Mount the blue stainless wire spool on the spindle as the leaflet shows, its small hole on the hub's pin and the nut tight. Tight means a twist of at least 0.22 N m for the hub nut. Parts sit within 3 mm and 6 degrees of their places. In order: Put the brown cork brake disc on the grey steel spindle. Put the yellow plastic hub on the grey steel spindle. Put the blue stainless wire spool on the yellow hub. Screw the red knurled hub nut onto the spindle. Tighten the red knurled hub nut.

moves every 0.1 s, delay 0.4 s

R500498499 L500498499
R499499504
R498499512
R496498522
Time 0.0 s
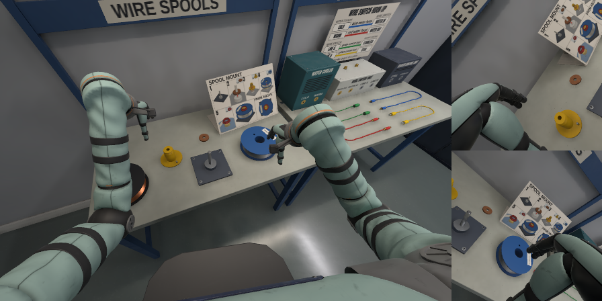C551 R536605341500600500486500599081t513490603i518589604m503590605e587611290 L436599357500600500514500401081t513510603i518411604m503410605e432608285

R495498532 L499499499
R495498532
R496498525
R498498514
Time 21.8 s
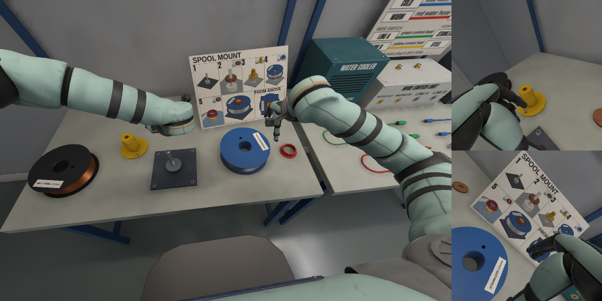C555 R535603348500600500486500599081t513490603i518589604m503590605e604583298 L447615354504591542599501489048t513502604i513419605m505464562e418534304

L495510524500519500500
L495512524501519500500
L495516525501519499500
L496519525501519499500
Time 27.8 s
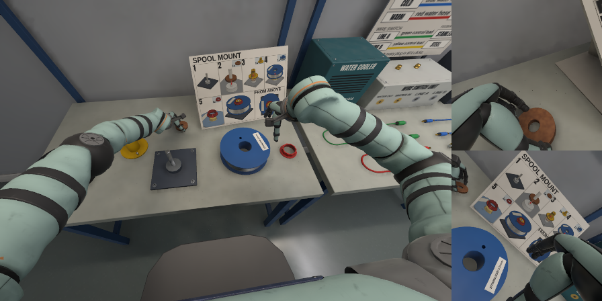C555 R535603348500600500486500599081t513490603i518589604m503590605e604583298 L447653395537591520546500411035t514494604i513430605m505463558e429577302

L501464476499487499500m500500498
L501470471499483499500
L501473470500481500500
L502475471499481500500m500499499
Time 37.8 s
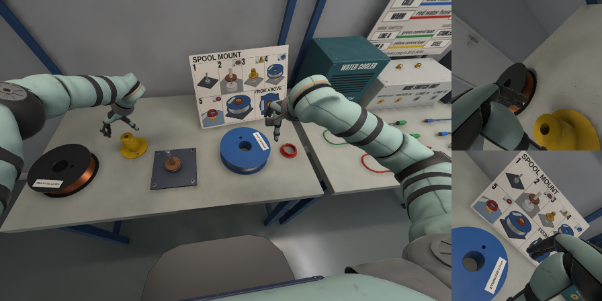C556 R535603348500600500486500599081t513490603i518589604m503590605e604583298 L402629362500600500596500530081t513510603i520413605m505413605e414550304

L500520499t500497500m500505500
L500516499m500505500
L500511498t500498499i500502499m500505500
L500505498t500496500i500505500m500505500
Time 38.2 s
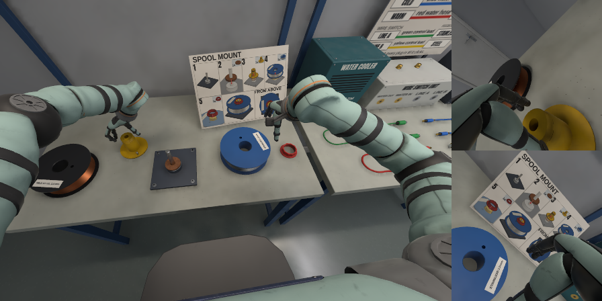C556 R535603348500600500486500599081t513490603i518589604m503590605e604583298 L402637362500600500596500530073t513505605i520421607m505420605e416556304

L500501498t499495500i500506500m500505500
Lt499495500i500506500m500505500
L500498498t500496500i500506500m500505500
L500498498500500499500t500496500i500506500m500505500
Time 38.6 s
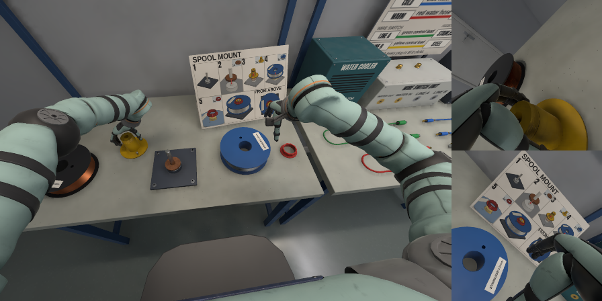C556 R535603348500600500486500599081t513490603i518589604m503590605e604583298 L402644362500600500596500530067t513502605i520420605m505425605e419563304

Lt500496500i500506500m500505500
Lt500496500i500505500m501500500
Lt500496500i500505500m500499500
Lt500496500i500505500m500498500
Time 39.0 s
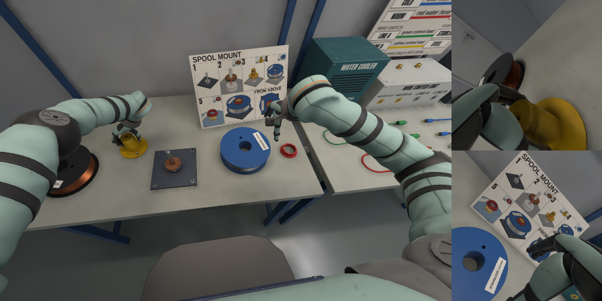C556 R535603348500600500486500599081t513490603i518589604m503590605e604583298 L402644362500600500596500530055t513496605i520427605m505431605e419564304

Lt500496500i500505500
Lt500497500i500501500m500502500
Lt501490499i499504500m500506499
Lt501482498i499508499m500509498
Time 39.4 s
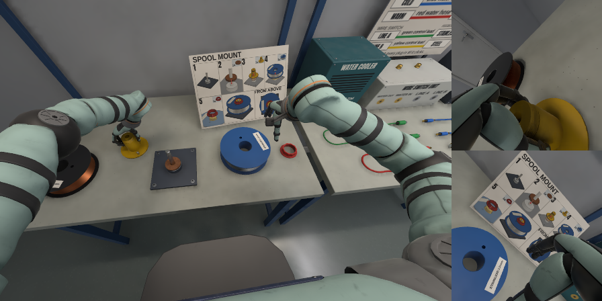C556 R535603348500600500486500599081t513490603i518589604m503590605e604583298 L402644362501600500596499530047t513492605i520433605m506432605e419564304

Lt501480498i499510499m500509498
L499497498t501480497i499512498m500510498
L499492498
L500485499
L501476498500499500500
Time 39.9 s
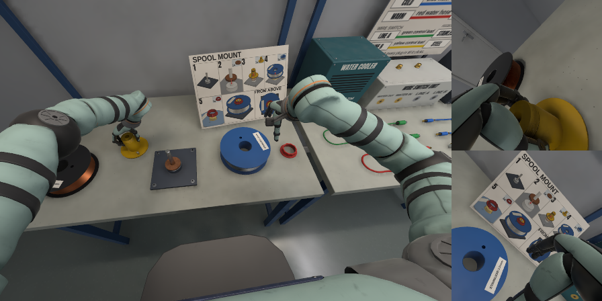C556 R535603348500600500486500599081t513490603i518589604m503590605e604583298 L402644362501600500596499530044t513490604i520434605m505434605e419564304

L503467497500496500500
L507463494500487500500
L512462491500478500500
L517464489499471500500
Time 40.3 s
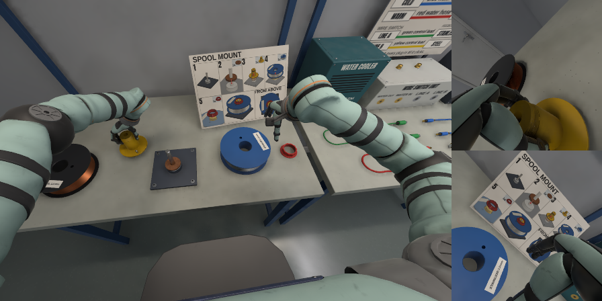C556 R535603348500600500486500599081t513490603i518589604m503590605e604583298 L402640362501600500596499530043t513490605i520435605m505435605e418561304

L520466488499467500500
L521469488499465500500
L521471488499465500500
L520474487500465500500
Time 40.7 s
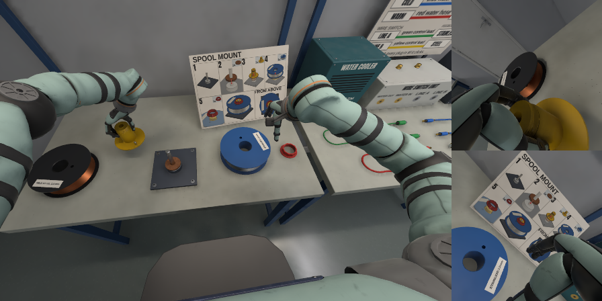C556 R535603348500600500486500599081t513490603i518589604m503590605e604583298 L406625360500600500586499551043t512490605i520435605m505435605e417551305

L520476486500465500500
L520479486499465499500
L520482486499465499500
L520485486499464500500
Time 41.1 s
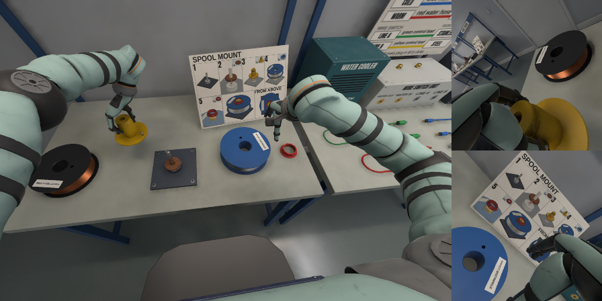C556 R535603348500600500486500599081t513490603i518589604m503590605e604583298 L415613356500600500549500587043t512490605i520435605m505435605e423547306

L520487486500464500500
L520490486500465499500e467503489
L520492486499465499500
L519494487499465499500
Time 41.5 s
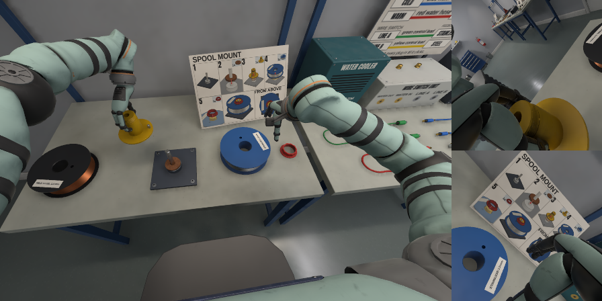C556 R535603348500600500486500599081t513490603i518589604m503590605e604583298 L424605352500600500498500600043t512490605i520435605m505435605e422544306

L520496487500465499500t502480496
L521498488500465499500
L520500488500464499500
L520502488500464499500
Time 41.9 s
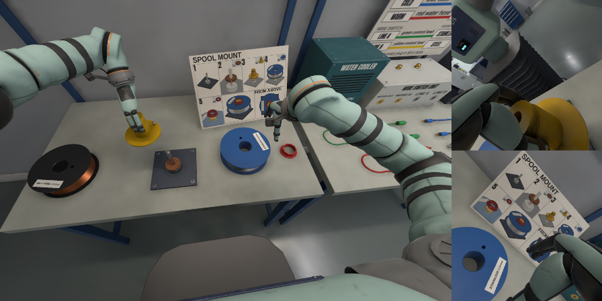C555 R535603348500600500486500599081t513490603i518589604m503590605e604583298 L433602347499600500448500586043t512490605i520435605m505435605e408544301

L520505488500465498500
L518509489500470498500
L515513491500476498500
L509515494500484499500
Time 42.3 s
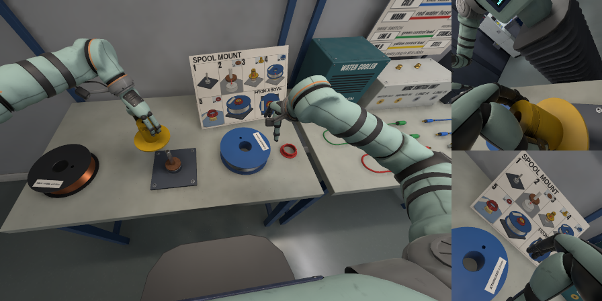C556 R535603348500600500486500599081t513490603i518589604m503590605e604583298 L442602343499600500412499548043t513490604i520435605m505435605e394549292

L504514497500493499500
L502508498500498499500
hold
hold
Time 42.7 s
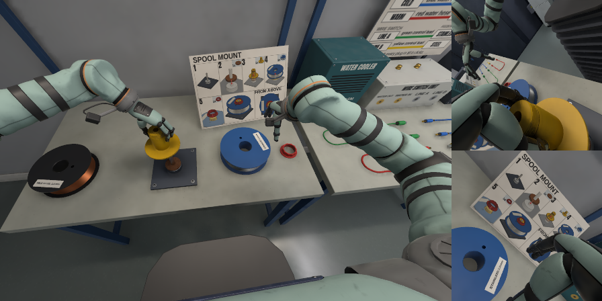C555 R535603348500600500486500599081t513490603i518589604m503590605e604583298 L449606339500600500401500512043t513490604i520435605m505435605e386556285

hold
L501502500
L501506501
L501508500
L500508499
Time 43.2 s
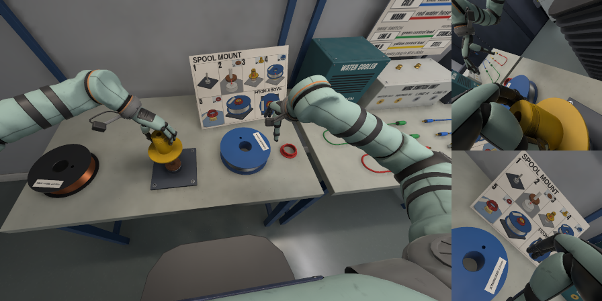C555 R535603348500600500486500599081t513490603i518589604m503590605e604583298 L450611339501600500400501505043t513490604i520435605m505435605e385559283

L500509499
L500510499
L501515498
L501521498
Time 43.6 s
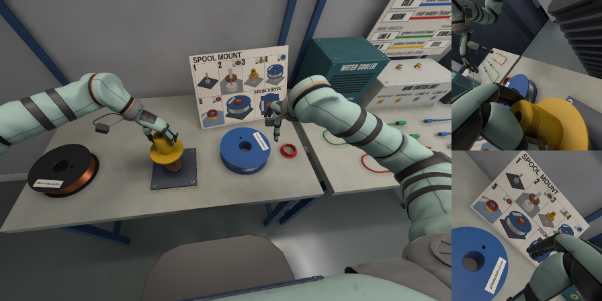C555 R535603348500600500486500599081t513490603i518589604m503590605e604583298 L450614339501600500400501506043t513490604i520435605m505435605e386560284

L500525499
L500525499
L500519499
L500513499
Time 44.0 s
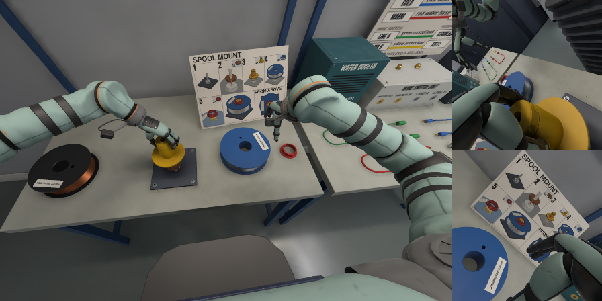C555 R535603348500600500486500599081t513490603i518589604m503590605e604583298 L450620339501600500400501506043t513490604i520435605m505435605e386563284

L500510499
L501507499
L500503499
L500500499
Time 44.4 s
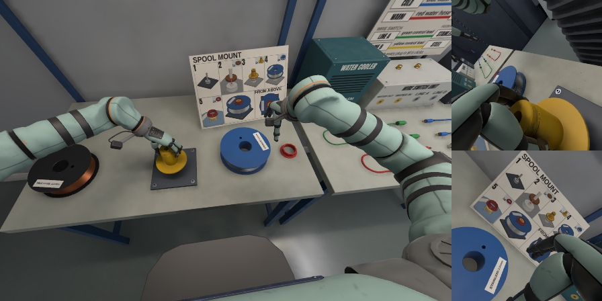C555 R535603348500600500486500599081t513490603i518589604m503590605e604583298 L450631339501600500400501506043t513490604i520435605m505435605e388569284

hold
hold
hold
Ri501500500
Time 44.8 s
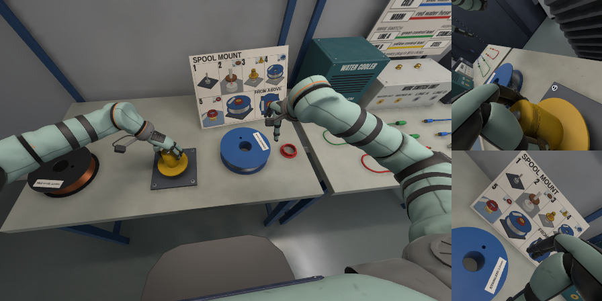C555 R535603348500600500486500599081t513490603i518589604m503590605e604583298 L450635339501600500400501506043t513490604i520435605m505435605e389571284

Rm501500500
Ri502500500m502500500
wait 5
R500499500499501500500t500505501i500492501m500494500 Lt500490499i499506499m500505499
R501499501498502500500t500511501m500489500 Lt501500500i500501500m500501500
R501499503497504500500t500508501m500488500 L500499499t500501500i500499500m500499500
R501499504496505499500t500506500i500495500m500495500 L500498499t500501500i500498500m500498500
R502500505495506499500i500498500 L500492499t500501500i500497500m500497500
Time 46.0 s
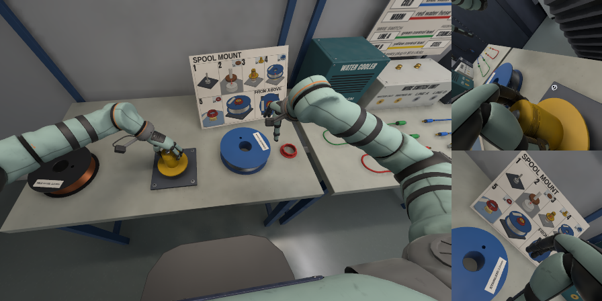C555 R535603348500600500486500599081t513490603i520589604m505590605e604583298 L450635339501600500400501505043t513490604i520435605m505435605e389571284

R502500506494508500500t500509501i500496501m500497500 L500484499t500502500i500497500m500497500
R502501507493509500500t500502500i500498500m500498500 L500476499t500508500i500492500m500491500
R503501508492510500500t500509501i500496501m500496500 L501471499t499509500i500490500m500489500
R504503510491511501500t501517499i500491500m500492499 L504465498500505502500t499506500m500491500
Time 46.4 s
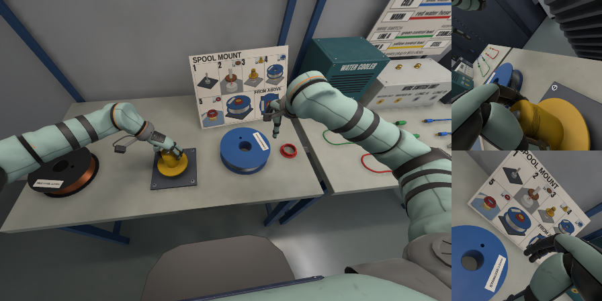C555 R535603350500600495491505599068t513499605i520580605m505578605e603582300 L450635339501600500400501505046t514492604i520433605m505434605e389571284

R504505511490512501500t500499500i500501500m500499500 L507463499500511504500
R504506511489513502500t500494499i500502499m500502500 L515477499501521508500
R505507512489514503500 L522493498503531511500
R505508512489514503500 L525501498505535512500
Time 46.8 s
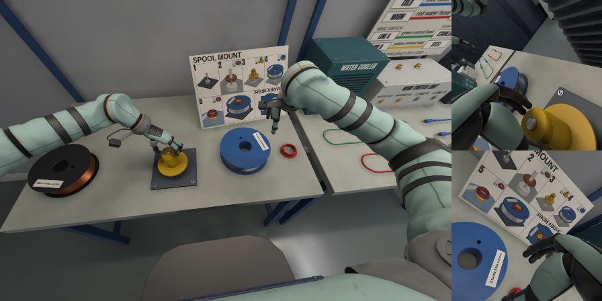C555 R536604352500599486502514599061t513504605i520577606m505577605e600578304 L450627339500600500400500505056t514496605i520428606m506428606e387566284

R505510511490514503500 L525503497507535512500
R505511511490513504500t500499500 L525503496509535510500
R505511510490513505500 L523503496510535509500
R505512510491514505500 L522503496511534508500
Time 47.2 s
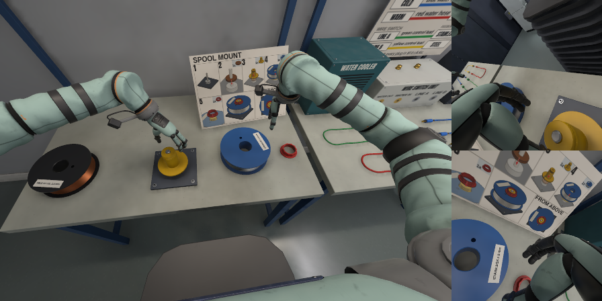C555 R538608358492594468523533592059t513505605i520576605m505576605e597575308 L456616339490599504407489535067t513500604i520422605m506421606e395558293

R505514511491514505500 L522503496511534507500
R505515511491513506500 L522504496512535505500
R504516510492513506500 L521504497513535503500
R504516509493512506500 L520504497513534501500
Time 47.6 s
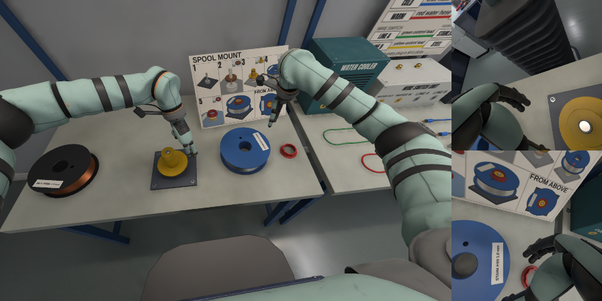C556 R540613363478587456538549578062t513502604i520576605m505576605e592575310 L466618339482595525441469575067t513500604i520422605m506421606e409552301

R504515508494511506500 L520504496513534499500
R503513507495510506500 L519504497513535497500
R502512506495509505500 L519505498513535496500
R501511505496508504500 L519505498512534494500
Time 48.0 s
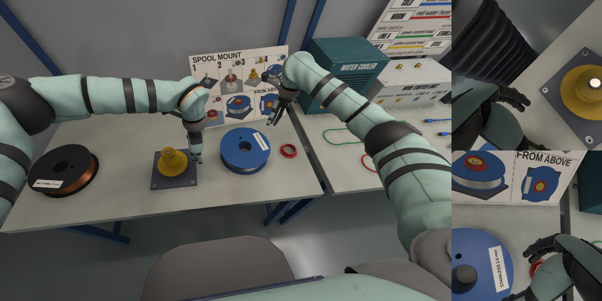C556 R541620368461577450547564561062t513502604i520576605m505576605e588577312 L476621339494587549489451586067t513500604i520422605m506421606e419548305

R502509504497507503500 L518505498511534493500
R501507503498505503500 L515509499509530493500
R501505502499504503500 L512513500507524493500
R501504501499504502500 L507515500504514495500
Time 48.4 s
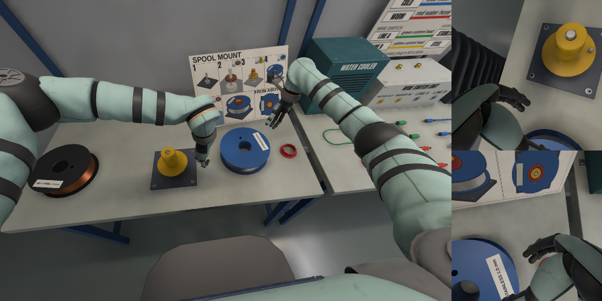C556 R542626371448569450549572548062t513502604i520576605m505576605e584579313 L485623339522577560526437573067t513500604i520422605m506421606e421547306

R500502500 L503514499502506497500
R500500499500501500500 L501508498
hold
L499499499500500500500
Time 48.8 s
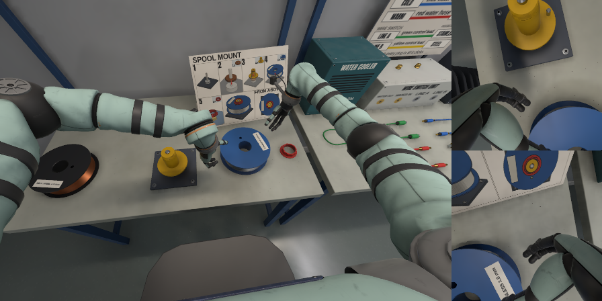C556 R543631374439563452549578539062t513502604i520576605m505576605e581580314 L495627338559564550548423541067t513500604i520422605m506421606e419551305

hold
hold
L499498499
hold
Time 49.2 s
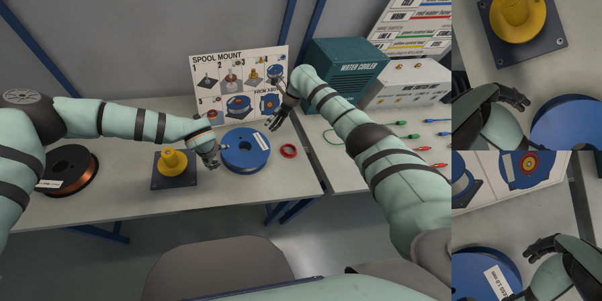C556 R543632374437562453549579537062t513502604i520576605m505576605e581580314 L496631338563561548549421537067t513500604i520422605m506421606e419555305

hold
R499497498 L498498499
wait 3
R498503498t500506500i500495500m500495500 L501504499t500495500i500505500m500505500
R496509496 L502509500
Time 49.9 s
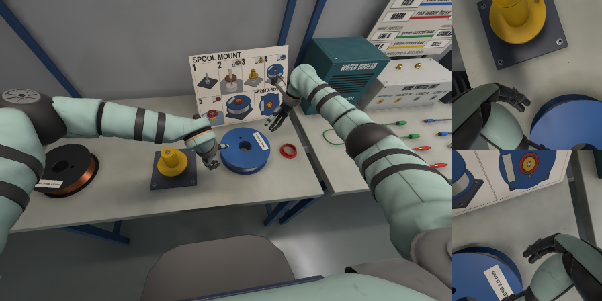C556 R543632374437562453549579537062t513502604i520576605m505576605e581580314 L496631338563561547549421537067t513500604i520422605m506421606e419555305

R495513495i500495500m500495500 L503514502t500495500
R494515494500500500500t500505500i500495500m500495500 L505517503t500495500i500505500m500505500
R492514493t500505500i500495500m500495500 L507516504t500495500i500505500m500505500
R491512492i500495500m500495500 L508512505t500495500i500505500m500505500
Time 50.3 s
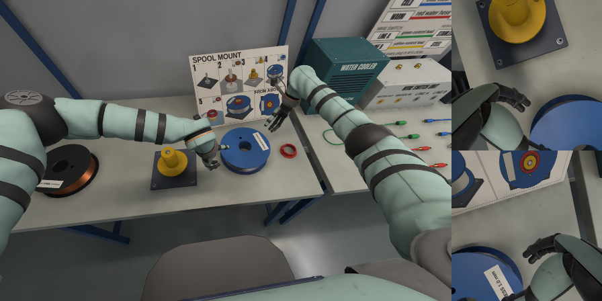C555 R543632374437562453549579537060t513503604i520576605m505576605e580580314 L496632339563561547549421537065t513500604i520422605m506422606e419555305

R491508492t500504500i500495500m500495500 L507508505500500501500t500495500i500505500m500505500
R492505493t500504500i500495500m500495500 L506506504t500496500i500505500m500505500
R495501496t500504500i500495500m500495500 L504502501t500496500i500505500m500505500
Rt500504500i500495500m500495500 Lt500496500i500505500m500506500
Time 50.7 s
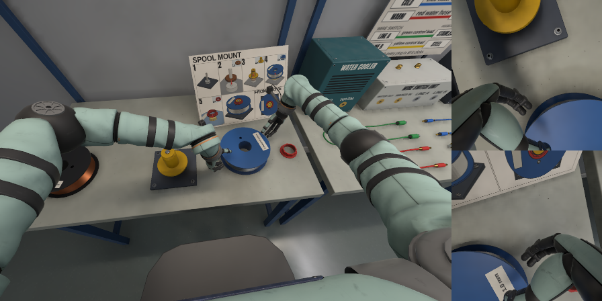C556 R540640372437562452549579537045t513510604i520568605m505568605e579584312 L499640341563561547549421537051t513493604i520430605m505429606e423561305

R499498498t500504500i500495500m500495500 L499498499t500496500i500505500m500506500
Rt500504500i500495500m500495500 Lt500496500i500506500m500506500
Rt500504500i500495500m500495500 L499499499t500496500i500505500m500506500
Rt500504500i500495500m500495500 Lt500496500i500506500m500506500
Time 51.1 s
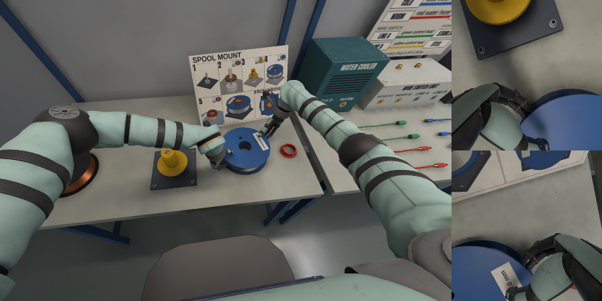C556 R538643370437562453549579537035t513515604i520563605m505563605e579586311 L501643342563562547550422538041t513488604i520435605m505435606e427563306

Rt500504500i500495500m500495500 Lt500496500i500506500m500506500
Rt500504500i500495500m500495500 Lt500496500i500506500m500506500
Rt500505500i500495500m500495500 Lt500495500i500506500m500506500
Ri500495500m500495500 Lt500495500i500506500m500506500
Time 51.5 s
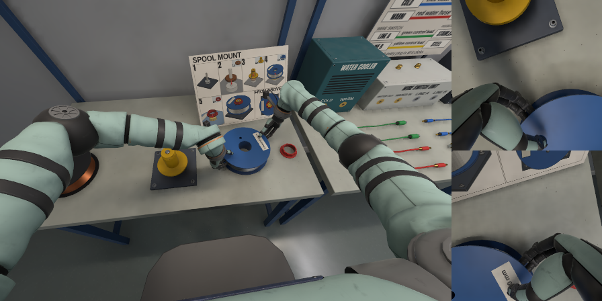C556 R538643370437562453549579537025t513519604i520557605m505557605e579586311 L501643343563562547549422537030t513484604i520442605m505442606e427563306

Rt499505500i500495500m500495500 Lt500495500i500506500m500506500
Rt499505500i500495500m500495500 Lt500495500i500506500m500501500
Rt500505500i500494500m500495500 Lt500495500i500501500m500501499
Rt500502500i500499500m500499500 Lt500495500i499500499
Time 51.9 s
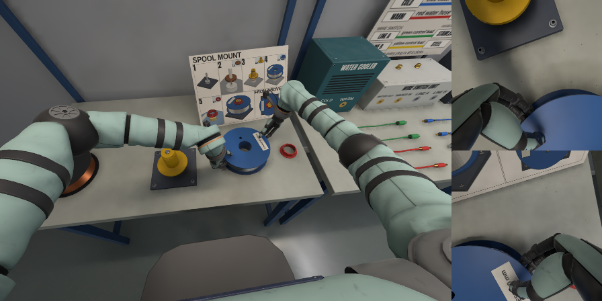C556 R538643370437562453549579537015t513524605i520551605m505551605e579586311 L501643343563562547549422537018t513479605i520449606m505449606e427563306

Rt501507498i499496498m500496498 Lt500495500
R498498498 Lt500494498i499507498m500504498
Rt501509497i499494498m500494497 Lt500494498i499508498m500505498
Rt500508498m500494498 Lm500506498
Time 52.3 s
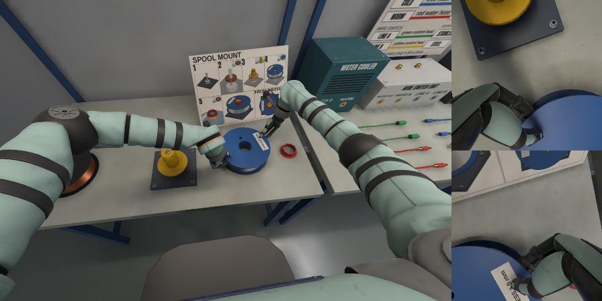C556 R538643370437562453549579537007t513527605i520547606m505547606e579586311 L501643342563562547550422538010t513474605i521452606m505451606e427563306

Lm499504499
Lt500494498
hold
R498495498 L501495500
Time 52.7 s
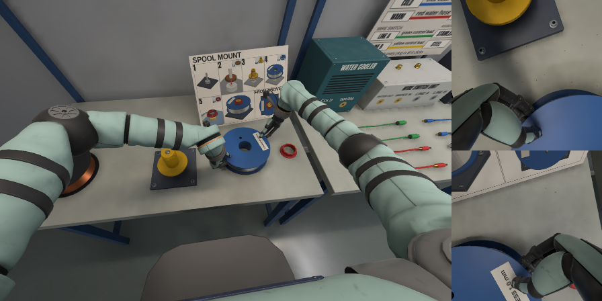C555 R538643370437562453549579537005t513529604i520546606m506546605e579586311 L501643342563562547550422538006t513472604i521453606m506453605e427563306

R498492498 L501492500
R498489498 L501490500i498506498
R498487498t500506498i498492497m499493496 L500487499i498509497m500506497
R498485498t501505498i497489496m499491495 L500486499t501496499i498510497m500507497
R498483498t501505498i497488496m499490495 L500484499t501496499i497513496m500509496
R498481498t501505498e496496503 L499482497t501496498m500511495
